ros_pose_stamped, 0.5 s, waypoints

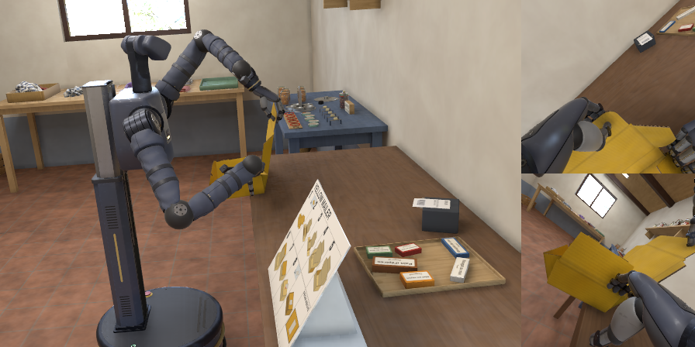R 428 -69 854, 3 45 -89, 5 89 45, 83, tips 15 -2 125, 21 96 125, 4 96 125, -13 96 122, -28 96 107. L 522 30 1074, -2 0 -100, -99 12 2, 0, tips 18 -60 115, 21 -71 124, 4 -69 124, -12 -69 121, -27 -87 110. Base. Camera 386 -2010 1517, 4 95 -31, 100 -6 -6
right_pose: {position: {x: 0.4283, y: -0.0686, z: 0.8538}, orientation: {x: 0.030, y: 0.972, z: 0.233, w: 0.009}}
right_gripper: {position: 0.0830}
right_thumb: {thumb_x: 0.0149, thumb_y: -0.0022, thumb_z: 0.1246}
right_index: {index_x: 0.0211, index_y: 0.0959, index_z: 0.1250}
right_middle: {middle_x: 0.0037, middle_y: 0.0958, middle_z: 0.1252}
right_ring: {ring_x: -0.0126, ring_y: 0.0964, ring_z: 0.1215}
right_little: {little_x: -0.0277, little_y: 0.0956, little_z: 0.1068}
left_pose: {position: {x: 0.5221, y: 0.0300, z: 1.0736}, orientation: {x: 0.661, y: -0.750, z: -0.008, w: 0.007}}
left_gripper: {position: 0.0000}
left_thumb: {thumb_x: 0.0180, thumb_y: -0.0601, thumb_z: 0.1146}
left_index: {index_x: 0.0211, index_y: -0.0705, index_z: 0.1244}
left_middle: {middle_x: 0.0036, middle_y: -0.0694, middle_z: 0.1242}
left_ring: {ring_x: -0.0124, ring_y: -0.0694, ring_z: 0.1209}
left_little: {little_x: -0.0273, little_y: -0.0868, little_z: 0.1095}
base: {forward: 0.0000, left: 0.0000, turn_left: 0.000}

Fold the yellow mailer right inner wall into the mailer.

right_pose: {position: {x: 0.4331, y: -0.0751, z: 0.8573}, orientation: {x: 0.026, y: 0.966, z: 0.257, w: 0.009}}
right_gripper: {position: 0.0831}
right_thumb: {thumb_x: 0.0150, thumb_y: -0.0023, thumb_z: 0.1246}
right_index: {index_x: 0.0211, index_y: 0.0959, index_z: 0.1260}
right_middle: {middle_x: 0.0036, middle_y: 0.0959, middle_z: 0.1252}
right_ring: {ring_x: -0.0126, ring_y: 0.0960, ring_z: 0.1217}
right_little: {little_x: -0.0281, little_y: 0.0971, little_z: 0.1065}
left_pose: {position: {x: 0.5355, y: 0.0208, z: 1.0733}, orientation: {x: 0.664, y: -0.747, z: -0.008, w: 0.008}}
left_thumb: {thumb_x: 0.0198, thumb_y: -0.0733, thumb_z: 0.1061}
left_index: {index_x: 0.0201, index_y: -0.0535, index_z: 0.1194}
left_middle: {middle_x: 0.0045, middle_y: -0.0594, middle_z: 0.1213}
left_ring: {ring_x: -0.0124, ring_y: -0.0668, ring_z: 0.1203}
left_little: {little_x: -0.0273, little_y: -0.0862, little_z: 0.1096}
base: {forward: 0.0001, left: 0.0000, turn_left: 0.000}
